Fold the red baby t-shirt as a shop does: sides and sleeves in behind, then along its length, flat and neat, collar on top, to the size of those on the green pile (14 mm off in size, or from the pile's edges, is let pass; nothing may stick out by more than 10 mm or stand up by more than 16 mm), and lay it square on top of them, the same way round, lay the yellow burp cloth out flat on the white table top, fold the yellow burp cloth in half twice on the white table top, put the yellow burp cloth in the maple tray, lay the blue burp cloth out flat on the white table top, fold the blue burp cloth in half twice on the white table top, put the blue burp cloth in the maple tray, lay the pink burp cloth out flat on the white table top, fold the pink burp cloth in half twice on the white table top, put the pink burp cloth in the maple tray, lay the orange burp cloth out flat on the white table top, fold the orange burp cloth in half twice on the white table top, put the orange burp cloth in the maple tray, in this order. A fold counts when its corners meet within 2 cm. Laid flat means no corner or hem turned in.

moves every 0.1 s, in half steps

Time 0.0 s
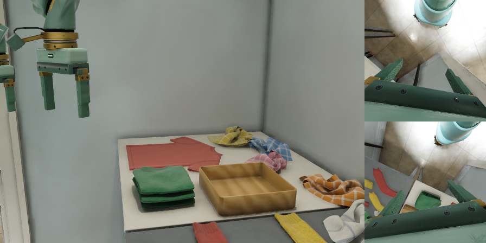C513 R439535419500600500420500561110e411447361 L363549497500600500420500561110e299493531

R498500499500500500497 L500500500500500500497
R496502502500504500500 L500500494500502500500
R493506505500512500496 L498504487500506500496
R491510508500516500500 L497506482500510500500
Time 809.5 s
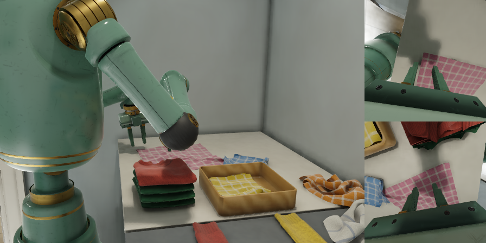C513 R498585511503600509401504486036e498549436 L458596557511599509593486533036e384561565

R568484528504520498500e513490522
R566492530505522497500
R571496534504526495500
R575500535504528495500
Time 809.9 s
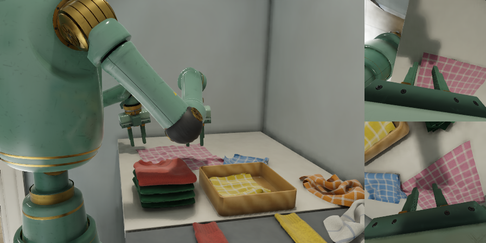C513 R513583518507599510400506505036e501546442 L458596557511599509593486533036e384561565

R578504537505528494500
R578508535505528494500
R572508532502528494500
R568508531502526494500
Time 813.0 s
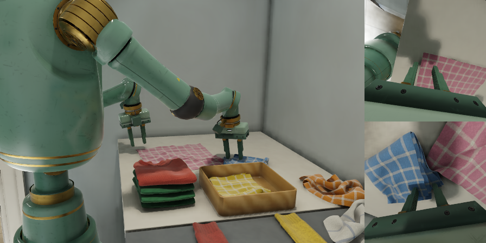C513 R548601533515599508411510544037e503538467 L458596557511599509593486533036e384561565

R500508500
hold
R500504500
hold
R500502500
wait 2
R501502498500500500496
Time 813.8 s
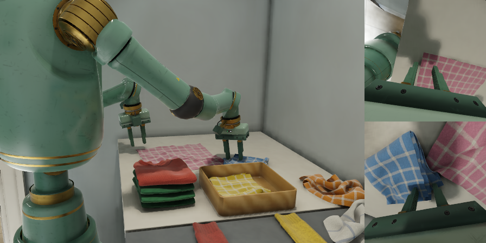C513 R548602533515599508411510544037e503537468 L458596557511599509593486533036e384561565

R503502497
R503502497501500498494
R503502497
R505502497500500500497
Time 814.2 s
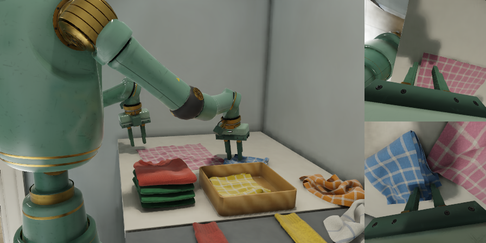C513 R548602533515598509411510544029e503538467 L458596557511599509593486533036e384561565

R505502497
R505500497498500499496
R504502495
R504502495500500500496
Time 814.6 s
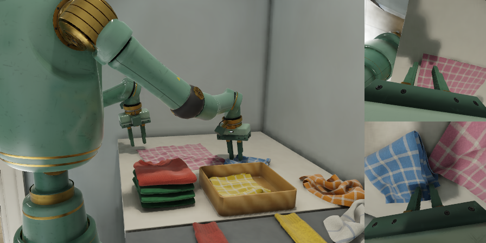C513 R550602533515598508411510544022e503537468 L458596557511599509593486533036e384561565

hold
R505502497500500500496
R505502497
R504502498498500499497
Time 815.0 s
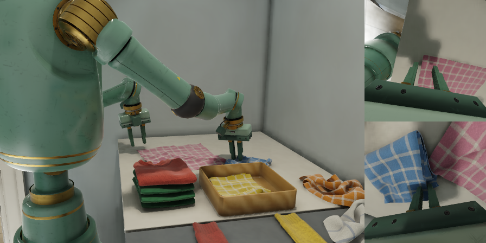C513 R550602532515599508411510544015e503537468 L458596557511599509593486533036e384561565

R505502497
R504500495500500500497
R503502497
R504504498500500500497
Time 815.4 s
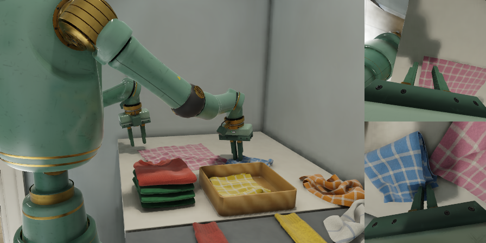C513 R551602532515599508411510544009e504536468 L458596557511599509593486533036e384561565

R504502498
R503504497
hold
hold
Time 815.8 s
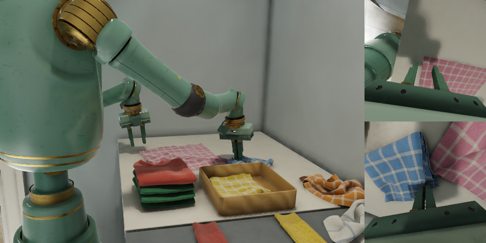C513 R552601532515599508411510544005e504536468 L458596557511599509593486533036e384561565

R500504497500500500490
R500502497
hold
hold
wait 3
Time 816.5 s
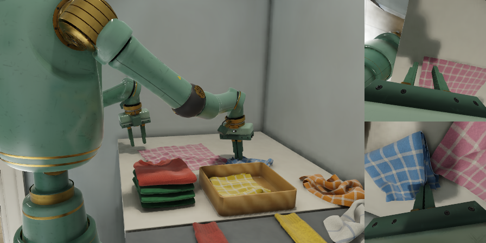C513 R552601532515598508411510544002e504536467 L458596557511599509593486533036e384561565

R498490496
R498476493500498500500
R496466492500496500500
R495462490500494500500
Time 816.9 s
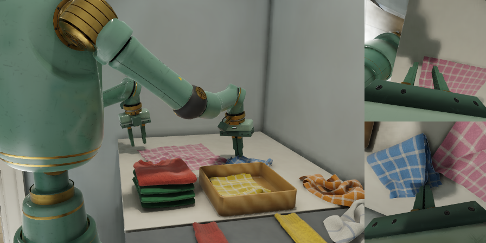C513 R551597530515598509410510543002e505537465 L458596557511599509593486533036e384561565

R496462489
R496468492499496502500
R497482495
R498494499
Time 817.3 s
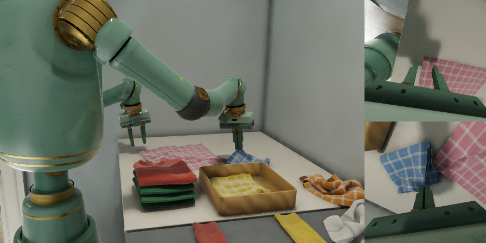C513 R551590529515599509409510540002e506537461 L458596557511599509593486533036e384561565

hold
hold
R497494500500494500500
R493488499500490500500
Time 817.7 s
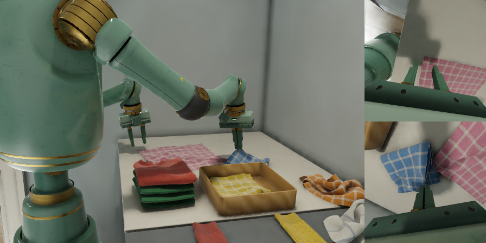C513 R550589529514599509408510537002e506537461 L458596557511599509593486533036e384561565

R490488499499486502500
R488492498499484502500
R490494499499482502500
R492500501499482502500
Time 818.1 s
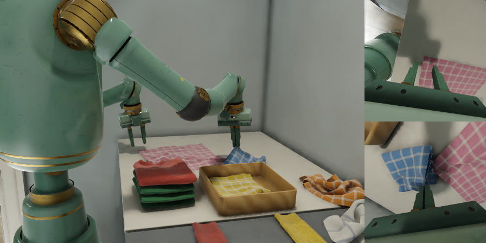C513 R548588529512599510404509525002e506537460 L458596557511599509593486533036e384561565

R492512504497482503500
R492522506497484503500
R494526508497486503500
R495526506500488503500
